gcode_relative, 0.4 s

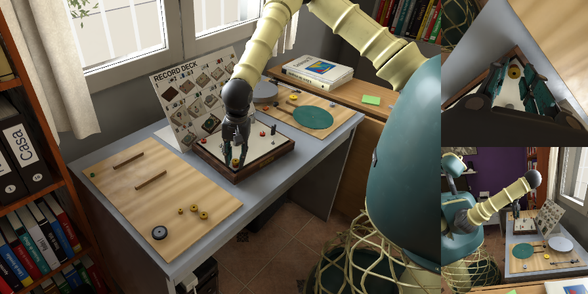R 599 25 84, 0 0 -100, 100 9 0, 32. Base. Camera 383 780 734, 26 -75 -61, -95 -33 -1

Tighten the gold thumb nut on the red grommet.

G91 G1 X-0.3 Y0.2 Z-0.2 A0.0 B0.0 C45.1 S31.7
